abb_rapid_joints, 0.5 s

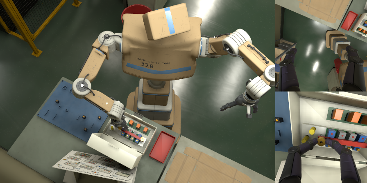R joints 89 25 -108 99 -72 -4 90, 371 -206 109, -1 0 -100, 29 96 0, 16, tips 0 -16 145, 0 17 145. L joints 155 3 141 69 85 76 -42, 378 374 517, 0 0 -100, 0 -100 0, 126, tips 0 75 146, 0 -74 147. Torso joints 650. Base. Camera 882 -37 1718, -43 -5 -90, -8 100 -1
T_ROB_R: MoveAbsJ [89.1,25.2,-108.4,99.0,-71.7,-3.7,90.4], vmax, fine, tool0;
T_ROB_R: g_MoveTo 16.2;
T_ROB_R: Set_thumb [0.0,-16.1,145.1];
T_ROB_R: Set_index [0.0,16.7,145.3];
T_ROB_L: MoveAbsJ [154.8,2.6,141.2,69.5,85.2,76.2,-41.7], vmax, fine, tool0;
T_ROB_L: g_MoveTo 126.1;
T_ROB_L: Set_thumb [0.0,74.5,146.0];
T_ROB_L: Set_index [0.0,-74.1,146.5];
Set_torso [650.5];
Set_base [0.0,0.0,0.0];

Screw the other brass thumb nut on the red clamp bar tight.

T_ROB_R: MoveAbsJ [89.0,25.5,-107.5,98.7,-72.1,-3.3,150.8], vmax, fine, tool0;
T_ROB_R: g_MoveTo 1.3;
T_ROB_R: Set_thumb [0.0,11.8,129.3];
T_ROB_R: Set_index [0.0,-22.1,120.6];
T_ROB_L: MoveAbsJ [155.2,3.4,142.7,69.1,84.5,77.5,-41.3], vmax, fine, tool0;
Set_torso [648.5];
Set_base [0.1,0.0,0.0];
